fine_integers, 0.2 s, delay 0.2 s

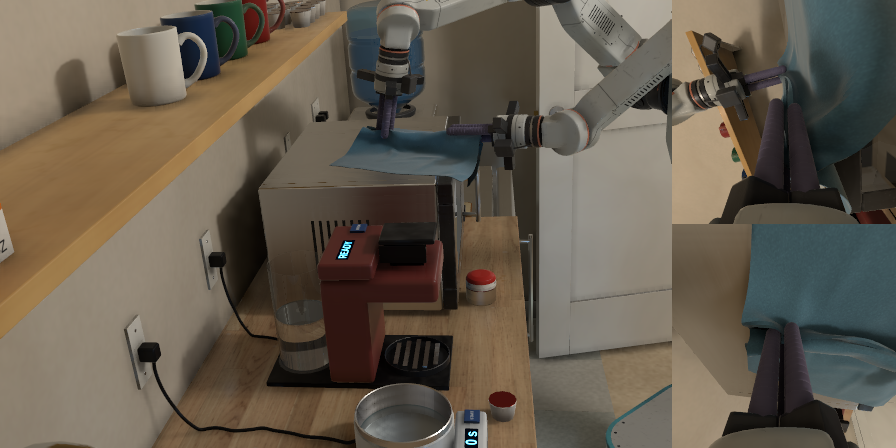R 734 -426 328, 11 -16 -98, -98 12 -13, 9. L 659 -285 331, 49 -87 -5, -3 4 -100, 8. Camera 1713 889 793, -49 -78 -38, -82 56 -10
73385,-42550,32761,20478,-23413,3024,858,65858,-28525,33121,-5275,19936,-18949,849

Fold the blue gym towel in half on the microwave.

73430,-42275,34340,21456,-22994,3900,482,65795,-28588,34358,-2303,19472,-16987,419
